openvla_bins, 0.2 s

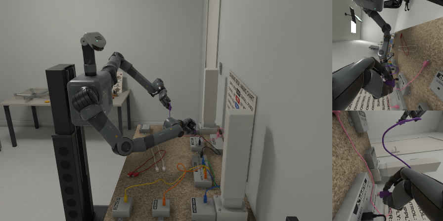R 183 136 1698, 77 56 31, 15 -62 77, 2, tips 14 33 123, 24 57 124, 6 45 63, -14 43 57. L 23 -25 1870, 61 79 -5, 22 -11 97, 2, tips 14 -33 123, 24 -58 125, 6 -45 64, -14 -43 56. Base. Camera 808, 0 -94 -34

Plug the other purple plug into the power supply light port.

139 133 132 131 139 133 0 128 128 128 128 128 128 128 128 128 128 128 128 127 155 143 120 126 133 0 128 128 128 128 128 128 128 128 128 128 128 128 128 128 128
